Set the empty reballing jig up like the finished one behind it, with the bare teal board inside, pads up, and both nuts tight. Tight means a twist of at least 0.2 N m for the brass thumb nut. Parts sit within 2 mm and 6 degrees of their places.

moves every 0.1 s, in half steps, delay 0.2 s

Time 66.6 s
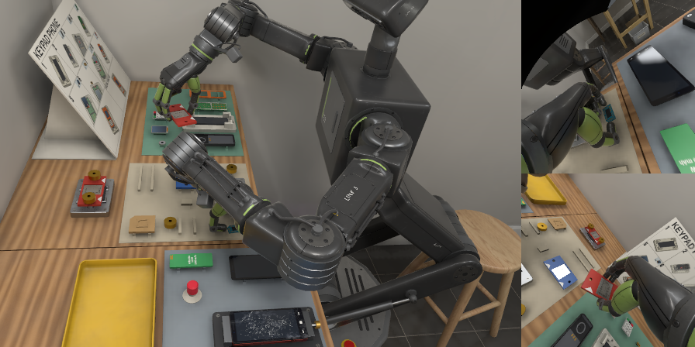C536 R468637486499600500415499447040t515519624i524575626m506575626r490543556l478542551e497606574 L507668424500600500404500471022t517479606i517428607m506457574r490460566l478461560e535624370

hold
L503502500t500495500i500504501
L503504500
hold
Li500504501
Lt500501500i500501500r500500499l500500499
Rt503522495i498488497m500489496 Lt500499499i500503499m500500497r500500497l501500498
Ll501500497
Lt500497500i500504500m500500497r500500497
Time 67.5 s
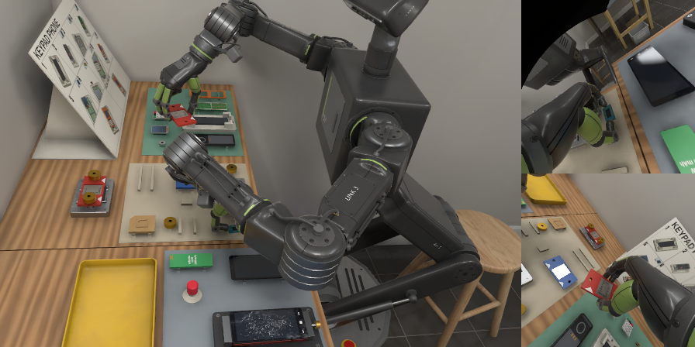C536 R468637486499600500415499447040t515519624i524575626m506575626r490543556l478542551e497606574 L508668424501600500404500471017t517475606i517430607m506457574r490460566l478461560e535624370

Lm500500497r500500497l501500497
hold
Lm500500497r500500497l500500498
Lm500500497r500500497l500500498
Rt500522495
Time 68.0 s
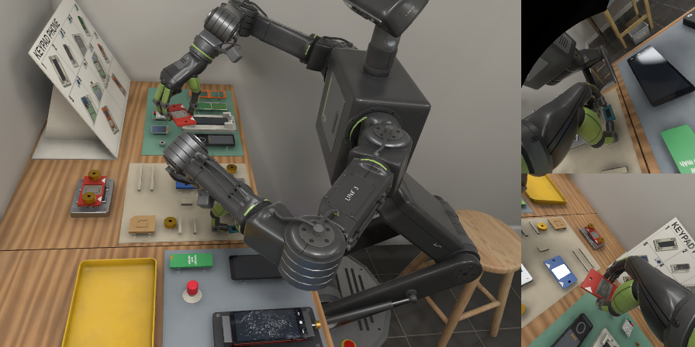C536 R468637486499600500415499447040t517519624i524574625m506574625r490543556l478542551e497606574 L508668424500600500404500471017t517475606i517431607m506456569r490460561l480461555e535624370

L500500500m500500497r500499498l500499498
L500498500
L501494501
L501490501t501496499i501505499m500499499r499498499l500499499
L501486501
